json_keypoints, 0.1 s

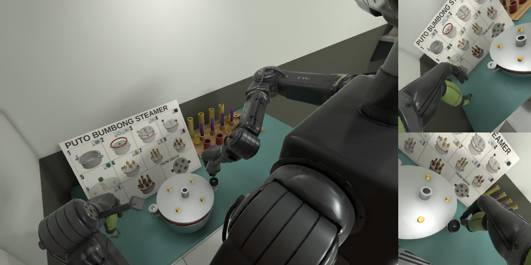R 345 43 925, 1 0 -100, 100 1 1, 0, tips 12 44 123, 17 50 125, 6 45 62, -10 43 56, -22 42 51. L 370 367 971, 0 0 -100, -93 36 0, 36, tips 15 -21 124, 24 -72 125, 7 -72 125, -10 -40 66, -21 -39 60. Base. Camera 11 356 1470, 61 -49 -62, -66 -75 -6
{"right": {"points": [344.2, 43.4, 1045.1, 334.9, 43.4, 925.1, 354.9, 43.5, 925.2], "thumb": [11.8, 43.9, 123.4], "index": [17.2, 50.4, 125.2], "middle": [6.4, 45.2, 62.5], "ring": [-9.9, 42.6, 55.8], "little": [-22.0, 42.2, 50.9]}, "left": {"points": [370.6, 367.1, 1090.7, 344.2, 376.8, 970.7, 396.4, 356.7, 970.7], "thumb": [14.8, -21.3, 124.0], "index": [24.0, -72.3, 124.7], "middle": [6.7, -72.0, 125.0], "ring": [-9.7, -40.5, 66.1], "little": [-20.9, -38.8, 60.0]}, "base": [0.0, 0.0, 0.000]}

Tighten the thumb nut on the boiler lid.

{"right": {"points": [344.5, 43.8, 1045.1, 335.1, 44.0, 925.1, 355.1, 43.4, 925.2], "thumb": [19.2, 73.3, 107.5], "index": [22.9, 20.4, 107.8], "middle": [6.4, 44.4, 63.1], "ring": [-10.1, 42.4, 55.8], "little": [-21.7, 42.3, 51.1]}, "left": {"points": [370.6, 367.3, 1090.6, 344.4, 376.9, 970.7, 396.3, 357.0, 970.6], "thumb": [15.0, -20.9, 123.9], "ring": [-9.7, -40.5, 66.2], "little": [-20.7, -38.8, 60.0]}, "base": [0.0, -0.1, 0.000]}
